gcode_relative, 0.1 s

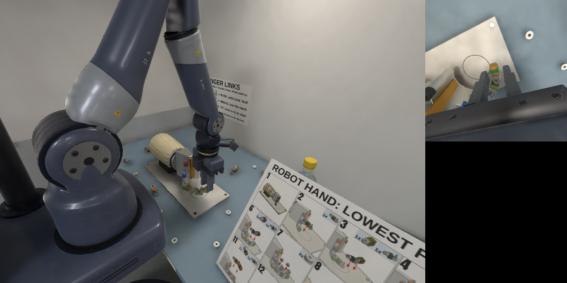R 365 13 81, 0 0 -100, -14 -99 0, 27. Base. Camera 37 -369 500, 60 66 -46, 75 -66 3

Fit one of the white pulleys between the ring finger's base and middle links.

G91 G1 X-7.4 Y-12.0 Z8.5 A0.0 B0.0 C7.5 S26.8
